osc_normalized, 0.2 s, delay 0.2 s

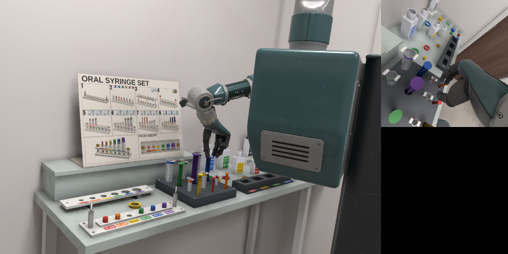R 403 -359 157, 3 1 -100, -30 -96 -1, 23, tips 15 27 124, 24 66 125, 6 66 125, -10 40 66, -22 39 60. Base. Camera -87 645 411, 50 -85 -15, -85 -52 10

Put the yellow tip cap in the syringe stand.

[0.063, -0.291, -0.032, 0.003, 0.012, 0.199, 0.52, 0.000, 0.000, 0.000, 0.000, 0.000, 0.000, 0.000, 0.000, 0.000, 0.000, 0.000, 0.000, 0.000, 0.000, 0.000, 0.000, 0.000, 0.000]
